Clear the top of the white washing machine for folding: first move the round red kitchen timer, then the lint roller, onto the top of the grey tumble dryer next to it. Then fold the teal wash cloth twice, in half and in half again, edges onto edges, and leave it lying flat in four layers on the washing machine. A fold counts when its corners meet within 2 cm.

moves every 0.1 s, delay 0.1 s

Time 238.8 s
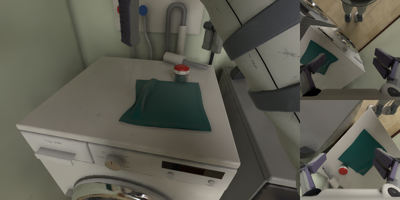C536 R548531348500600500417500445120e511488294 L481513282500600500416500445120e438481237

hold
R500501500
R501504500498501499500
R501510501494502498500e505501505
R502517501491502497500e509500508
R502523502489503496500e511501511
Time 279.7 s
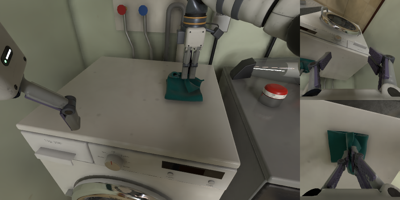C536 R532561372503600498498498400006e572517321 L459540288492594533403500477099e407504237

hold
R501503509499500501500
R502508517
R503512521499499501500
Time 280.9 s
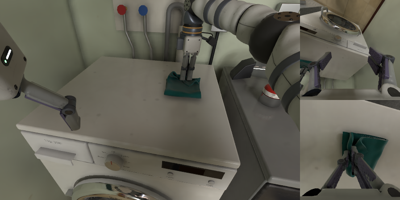C536 R534570386500600496499496400006e558521326 L459540288492594533403500477099e407504236

hold
hold
hold
hold
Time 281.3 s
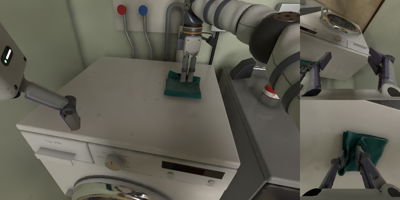C536 R534570386500600497499497400030e558521326 L459540288492594533403500477099e407504236

R500499500500500500520
R500496505502500500500
R501492510505500500500
R501486512508500500500
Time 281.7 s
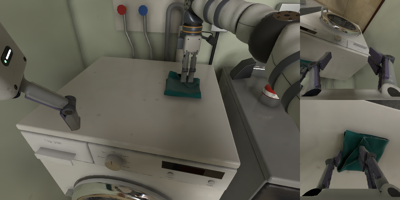C536 R534569388500600499499499400050e558521326 L459540288492594533403500477099e407504236

R501483511509500500500
R501480510509500500500
R501480509508500500500
R500487506505500500500
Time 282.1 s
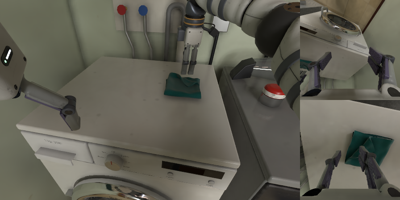C536 R534562392500599511499511401050e559518325 L459540288492594533403500477099e407504236

R500496502502500500500
hold
hold
hold
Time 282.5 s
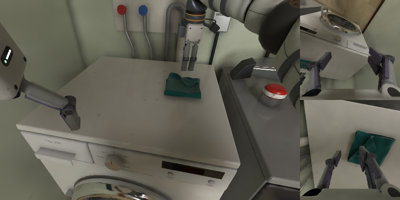C536 R534560393500599514499514401050e560516324 L459540288492594533403500477099e407504236

R501501497500504500503
R502502493500508500507
R504503488500512500500
R504504485500515500512e520503496
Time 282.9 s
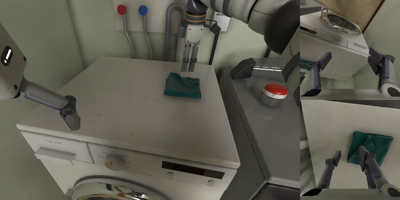C536 R535560392501599514494514401050e562516323 L459540288492594533403500477099e407504236

R504504484500517501500
R504504484499517501507
R504503484499517500500
R504504483499518500505
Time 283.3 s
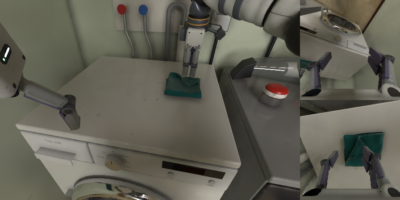C536 R537561384504599514469515406066e571516321 L459540288492594533403500477099e407503236

R504505483499518500500
R504506484499517500503
R505509486499516500500
R504511488499514501500
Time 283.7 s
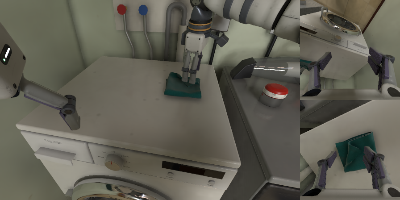C536 R538564378508599513446515417075e576517319 L459540288492594533403500477099e407503236

R504515493499509501500
R503516497499504500500
R502511500
hold
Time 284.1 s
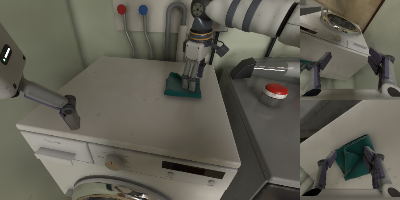C536 R540569375509599511437514424075e579519318 L459540288492594533403500477099e407503236

R500500500
hold
hold
R504501506500501500500
R508502511
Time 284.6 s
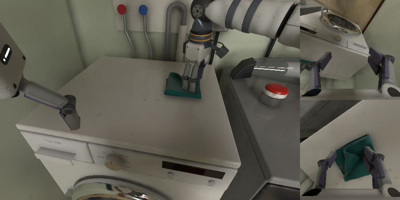C536 R540570376509599511437514424075e579519319 L459540288492594533403500477099e407503236

R511502514
R512501514
R512500515e496504503
R512500515
